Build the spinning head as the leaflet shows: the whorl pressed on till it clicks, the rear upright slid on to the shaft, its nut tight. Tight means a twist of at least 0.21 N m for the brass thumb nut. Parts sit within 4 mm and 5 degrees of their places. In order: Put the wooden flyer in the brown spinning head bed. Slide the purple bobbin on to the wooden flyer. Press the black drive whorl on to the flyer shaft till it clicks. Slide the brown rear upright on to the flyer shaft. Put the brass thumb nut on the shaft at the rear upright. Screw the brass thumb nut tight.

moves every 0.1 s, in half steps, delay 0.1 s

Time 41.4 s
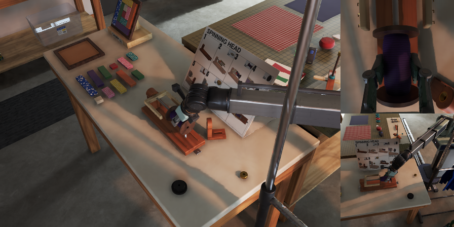C544 R493729477470586541581500558040e534679448

R495500509
hold
R498500502
hold
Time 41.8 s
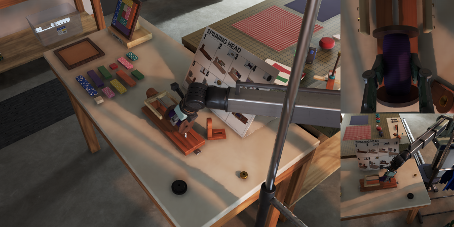C544 R492729479470586541581500558040e533680449

hold
R493498511
R486498520
R477498534
R470498541
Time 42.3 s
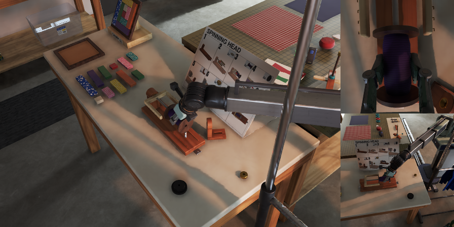C544 R491729480470586541581500558040e532679451

R466498546
R464498546
R464498546
R464498546500500500500
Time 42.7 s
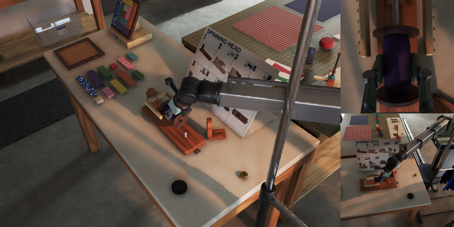C544 R486729487470586541581500558040e527679457

R466500544
R470500539
R477500530
R482498524
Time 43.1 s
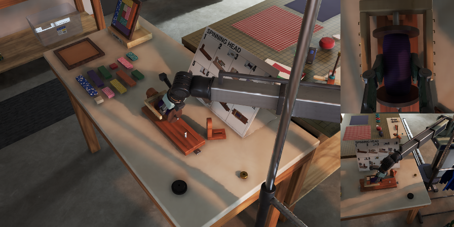C544 R481728494470586541581500558040e521679464

R486498520
R489500515
R493500511
hold
